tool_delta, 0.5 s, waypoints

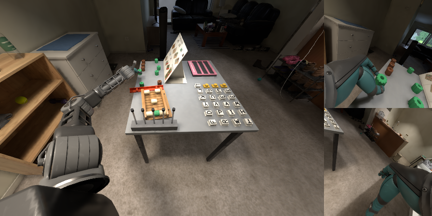R 409 394 -280, 0 100 0, 89 0 45, 96, tips 15 -12 123, 21 106 124, 4 106 125, -13 107 122. L -196 487 837, 54 59 60, 74 0 -67, 17, tips 15 -24 124, 16 -68 126, 6 -43 64, -10 -42 57. Base. Head 63 49. Camera 557, 0 75 66, 100 0 0

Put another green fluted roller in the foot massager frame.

L526537468497473513485t501486497i502514497m500499499r500499500 B500500500 E499500
